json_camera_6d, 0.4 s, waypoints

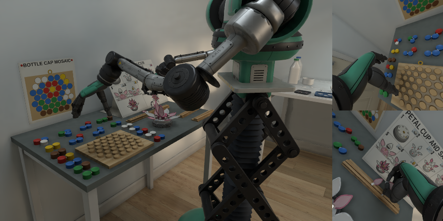R -92 -84 1374, -4 94 33, -92 -17 36, 0, tips 17 35 106, 19 55 108, 7 44 64, -10 42 58, -22 41 52. L -271 11 921, 0 95 32, 100 0 0, 96, tips 15 12 123, 21 -106 124, 4 -106 125, -13 -107 122, -28 -104 102. Base. Camera 476, 1 -95 -32
{"right": {"position": [-0.092, -0.084, 1.374], "rotation": [-0.398, 0.291, -0.870, -0.916, -0.170, 0.362], "gripper": 0.000, "thumb": [0.017, 0.035, 0.106], "index": [0.019, 0.055, 0.108], "middle": [0.007, 0.044, 0.064], "ring": [-0.010, 0.042, 0.058], "little": [-0.022, 0.041, 0.052]}, "left": {"position": [-0.271, 0.011, 0.921], "rotation": [0.000, -0.324, 0.946, 1.000, 0.002, 0.000], "gripper": 0.096, "thumb": [0.015, 0.012, 0.123], "index": [0.021, -0.106, 0.124], "middle": [0.004, -0.106, 0.125], "ring": [-0.013, -0.107, 0.122], "little": [-0.028, -0.104, 0.102]}, "base": [0.000, 0.000, 0.000]}

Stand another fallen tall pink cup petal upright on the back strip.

{"right": {"position": [-0.068, -0.100, 1.397], "rotation": [-0.792, 0.198, -0.578, -0.610, -0.297, 0.734], "gripper": 0.001, "thumb": [0.018, 0.040, 0.104], "index": [0.020, 0.051, 0.106], "middle": [0.007, 0.044, 0.064], "ring": [-0.011, 0.042, 0.058], "little": [-0.021, 0.041, 0.052]}, "left": {"position": [-0.272, 0.011, 0.921], "rotation": [-0.001, -0.323, 0.946, 1.000, 0.004, 0.002], "gripper": 0.096, "thumb": [0.015, 0.012, 0.123], "index": [0.021, -0.106, 0.124], "middle": [0.004, -0.106, 0.125], "ring": [-0.013, -0.107, 0.122], "little": [-0.028, -0.104, 0.102]}, "base": [0.000, 0.000, 0.000]}
